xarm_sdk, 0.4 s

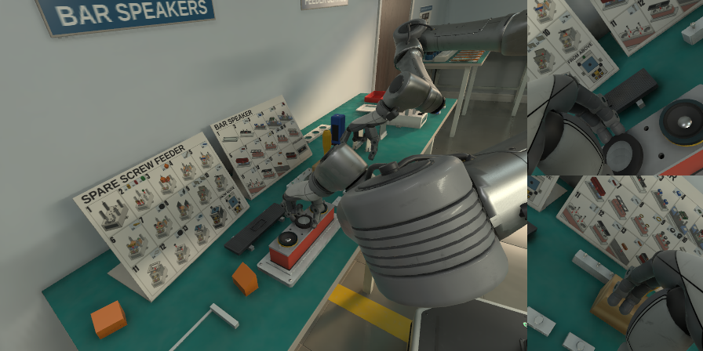R 517 -85 159, 2 0 -100, 99 -16 1, 59, tips 13 14 134, 25 89 135, 7 88 135, -11 44 71. L 592 196 84, 2 -3 -100, -99 17 -2, 44, tips 14 -20 134, 25 -81 136, 7 -81 135, -11 -45 64. Base. Camera 347 744 565, 48 -73 -49, -86 -49 -11
right.set_servo_cartesian([517.0, -85.3, 158.9, 179.2, -0.3, 80.6])
right.set_gripper_position(482)
right.move_thumb(12.5, 13.5, 134.0)
right.move_index(25.5, 88.7, 135.2)
right.move_middle(6.7, 88.3, 135.2)
right.move_ring(-10.6, 43.5, 71.4)
left.set_servo_cartesian([591.8, 196.2, 83.7, -178.7, -1.7, -99.6])
left.set_gripper_position(363)
left.move_thumb(13.6, -20.1, 134.0)
left.move_index(25.4, -80.6, 135.6)
left.move_middle(7.0, -80.6, 134.9)
left.move_ring(-10.8, -44.6, 64.2)
base.move(0.0, 0.0, 0.0)

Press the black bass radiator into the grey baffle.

right.set_gripper_position(485)
right.move_thumb(12.0, 13.3, 134.0)
right.move_index(25.5, 88.9, 135.2)
right.move_middle(6.7, 88.5, 135.2)
right.move_ring(-10.6, 43.5, 71.5)
left.set_servo_cartesian([590.9, 197.4, 83.8, -178.7, -1.7, -99.6])
left.set_gripper_position(345)
left.move_thumb(13.6, -20.6, 134.0)
left.move_index(25.5, -80.7, 135.6)
left.move_middle(7.0, -80.7, 135.0)
left.move_ring(-10.8, -44.6, 64.1)
base.move(0.0, -0.1, 0.0)
